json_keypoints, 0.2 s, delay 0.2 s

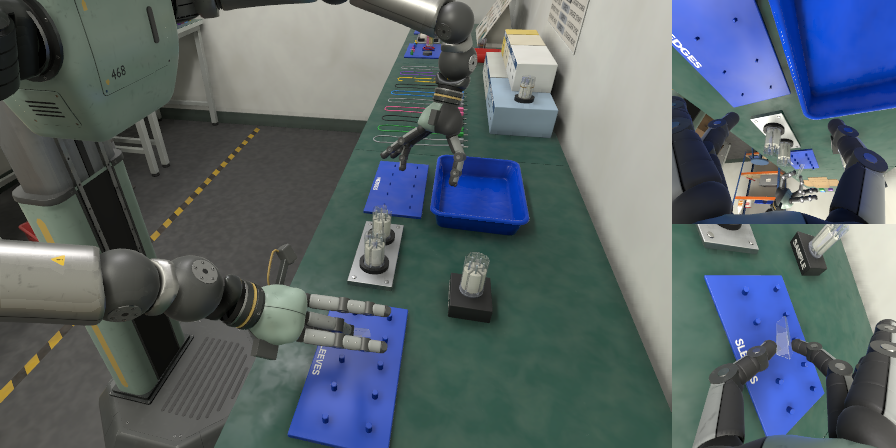R 548 -257 69, 64 41 -65, 77 -27 58, 15, tips 0 -17 145, 23 99 133, 0 15 147, -23 95 135. L 643 201 106, -15 -34 -93, 92 -39 0, 105, tips 0 62 145, 23 -102 129, 0 -61 147, -23 -102 129. Base. Camera 664 -664 568, -21 79 -58, 97 24 -3
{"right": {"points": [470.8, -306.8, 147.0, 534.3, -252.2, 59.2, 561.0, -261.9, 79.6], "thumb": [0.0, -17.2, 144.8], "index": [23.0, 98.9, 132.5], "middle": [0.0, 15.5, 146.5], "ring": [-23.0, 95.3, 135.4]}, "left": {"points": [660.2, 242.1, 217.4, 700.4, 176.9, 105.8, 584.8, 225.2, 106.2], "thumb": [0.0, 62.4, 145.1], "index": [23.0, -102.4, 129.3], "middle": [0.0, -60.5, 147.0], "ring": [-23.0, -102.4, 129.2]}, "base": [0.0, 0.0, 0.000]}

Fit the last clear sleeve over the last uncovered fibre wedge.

{"right": {"points": [484.8, -295.3, 167.9, 544.0, -250.3, 73.2, 560.8, -253.3, 84.5], "thumb": [0.0, -15.5, 144.1], "index": [23.0, 99.3, 132.4], "middle": [0.0, 12.2, 145.2], "ring": [-23.0, 99.0, 131.9]}, "left": {"points": [660.3, 242.5, 217.4, 700.8, 177.1, 105.8, 584.5, 225.6, 106.3], "thumb": [0.0, 62.8, 145.0], "index": [23.0, -102.3, 129.4], "middle": [0.0, -61.3, 146.9], "ring": [-23.0, -102.3, 129.3]}, "base": [-0.1, 0.2, 0.000]}
